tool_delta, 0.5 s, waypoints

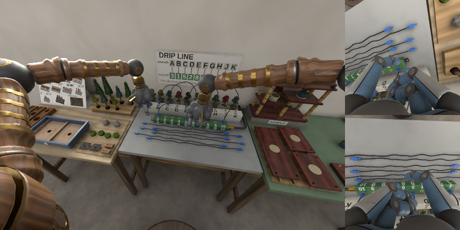R 138 574 525, -5 100 6, -59 -8 80, 0, tips 0 33 124, 22 0 179, 0 -27 67, -22 0 179. L -162 558 633, 7 100 1, -96 7 -25, 0, tips 0 -33 125, 22 0 179, 0 27 67, -22 0 179. Base. Camera 700, 0 68 73, 100 0 0

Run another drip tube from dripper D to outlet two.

R424380503544496456500t500502496i500500499m501536459r500500500 L565508522456498522501t500498496i500500500m501465459r500500500 B500500500
